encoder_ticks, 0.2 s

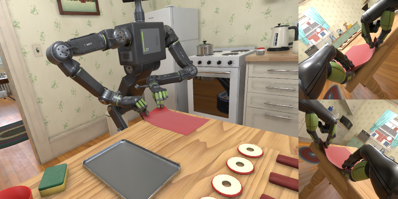R joints 9 86 -89 123 -100 -50 144, 251 -261 28, 50 30 -81, 70 42 58, 0, tips 15 36 125, 24 49 125, 6 49 126, -10 40 66, -21 39 60. L joints 34 7 -112 111 -43 -84 87, 256 -149 28, 49 -29 -82, -70 43 -57, 1, tips 15 -32 124, 24 -49 125, 6 -47 125, -10 -40 66, -21 -39 60. Torso joints 401. Camera 895 -858 383, -68 67 -31, 72 68 -10
2145,3030,1040,3451,913,1481,3689,0,15,36,125,24,49,125,6,49,126,-10,40,66,-21,39,60,2436,2123,778,3307,1562,1088,3037,1,15,-32,124,24,-49,125,6,-47,125,-10,-40,66,-21,-39,60,401

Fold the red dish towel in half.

2172,3076,1068,3513,998,1563,3645,0,15,43,124,24,46,124,6,47,125,-10,40,66,-21,39,60,2457,2123,826,3349,1651,1082,2982,0,15,-44,122,22,-47,125,5,-45,124,-10,-40,63,-20,-39,57,401
